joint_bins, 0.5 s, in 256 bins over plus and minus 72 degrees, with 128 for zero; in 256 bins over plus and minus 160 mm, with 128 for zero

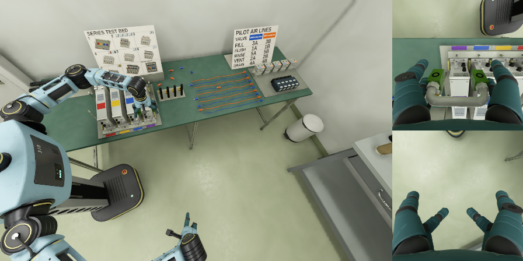R joints 84 68 -76 69 89 -100 -42, 489 -494 168, -6 7 -100, 74 68 0, 112, tips 19 -74 128, 19 73 128, -19 25 130, -19 -25 130. L joints 88 35 -80 81 87 -98 36, 543 173 178, 0 0 -100, -98 17 0, 109, tips 19 66 131, 19 -60 132, -19 -62 129, -19 62 129. Torso joints 723. Base. Camera 526 -363 966, 27 34 -90, 89 -45 9

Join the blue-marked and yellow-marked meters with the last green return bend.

128 128 128 128 128 128 128 255 128 128 128 128 128 128 128 128 128 128 128 128 128 128 128 128 128 128 128 249 128 128 128 128 128 128 128 128 128 128 128 128 128 115 130 128
